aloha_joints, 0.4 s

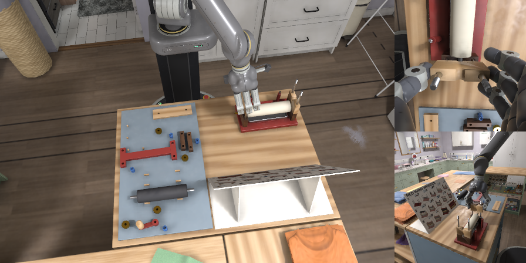R joints 18 23 50 123 -26 43 29, 453 237 149, 1 17 -98, 100 0 1, 80, tips 0 -53 176, 30 43 178, 0 50 178, -30 42 178. Torso joints 807. Base. Camera 1158 -5 1055, -54 4 -84, 13 99 -4
[0.313, 0.408, 0.870, 2.144, -0.458, 0.753, 0.506, 0.53, 0.000, -0.053, 0.176, 0.030, 0.043, 0.178, 0.000, 0.050, 0.178, -0.030, 0.042, 0.178, 0.807, 0.000, 0.000, 0.000]

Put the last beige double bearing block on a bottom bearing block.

[0.247, 0.466, 0.799, 2.162, -0.501, 0.666, 0.578, 0.43, 0.000, -0.050, 0.176, 0.030, 0.043, 0.179, 0.000, 0.043, 0.177, -0.030, 0.042, 0.178, 0.807, 0.000, 0.000, 0.000]
